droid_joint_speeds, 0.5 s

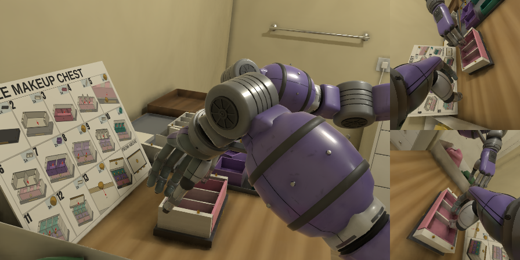R joints 102 12 -51 55 83 -71 -67, 664 17 92, 26 10 -96, -5 100 9, 22, tips 15 28 124, 23 65 125, 6 65 125, -10 40 66. L joints 86 29 -23 82 56 -80 -52, 674 206 128, 39 18 -90, -42 91 0, 36, tips 15 -21 124, 21 -73 125, 4 -72 125, -13 -72 121. Torso joints 334. Base. Camera 500 728 426, 24 -92 -32, -95 -28 9

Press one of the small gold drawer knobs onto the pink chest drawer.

[0.08, 0.04, -0.06, 0.05, 0.07, -0.02, 0.07, 0.77, 0.000, 0.000, 0.000, 0.000, 0.000, 0.000, 0.000, 0.000, 0.000, 0.000, 0.000, 0.000, 0.01, 0.00, 0.00, 0.01, 0.00, -0.01, 0.01, 0.62, 0.000, 0.000, 0.000, 0.000, 0.000, 0.000, 0.000, 0.000, 0.000, 0.000, 0.000, 0.000, -0.005, 0.000, 0.000, 0.000]
